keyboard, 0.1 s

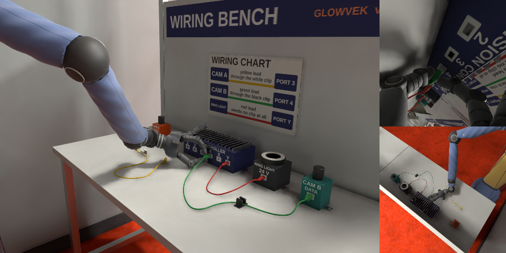R 63 467 1208, 94 31 10, 20 -80 57, 68, tips 0 -28 178, 15 127 155, -15 -1 167. Base. Camera 518, 0 28 96, 100 -1 0

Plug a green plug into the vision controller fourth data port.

> x17 thumb 0 3 -2
